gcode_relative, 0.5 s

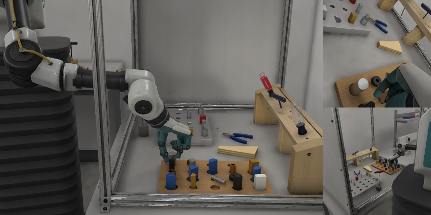R 414 -504 845, 0 0 -100, 92 40 0, 13, tips 15 27 124, 15 67 126, 6 43 74, -10 40 66, -21 39 60. Base. Camera 170 -1442 1315, 21 92 -32, 97 -22 -1

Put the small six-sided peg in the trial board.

G91 G1 X-0.6 Y0.3 Z-12.1 A0.0 B0.0 C0.0 S13.7
